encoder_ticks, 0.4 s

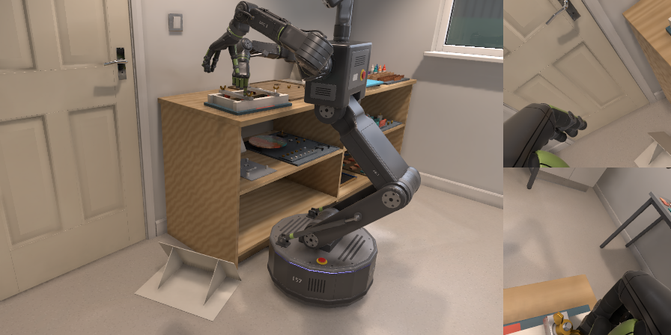R joints 87 9 -81 77 115 -75 -55, 416 99 911, -1 0 -100, -51 86 0, 0, tips 21 44 80, 17 51 125, 6 44 74, -10 40 66, -22 39 60. L joints 67 121 -38 126 110 -72 15, 283 433 1056, 0 0 -100, -100 0 0, 96, tips 15 12 123, 21 -106 124, 4 -106 125, -13 -107 122, -28 -104 102. Torso joints 324. Base. Camera -585 1580 1254, 50 -78 -37, -83 -55 3
3037,2147,1129,2928,3356,1189,1428,0,21,44,80,17,51,125,6,44,74,-10,40,66,-22,39,60,2808,3423,1615,3477,3295,1231,2216,96,15,12,123,21,-106,124,4,-106,125,-13,-107,122,-28,-104,102,324,0,0,2048

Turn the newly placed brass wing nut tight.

3040,2143,1133,2929,3355,1188,1435,0,21,44,80,17,48,124,6,43,75,-10,40,66,-23,39,60,2808,3422,1615,3477,3295,1231,2215,96,15,12,123,21,-106,124,4,-106,125,-13,-107,122,-28,-104,102,324,0,0,2048
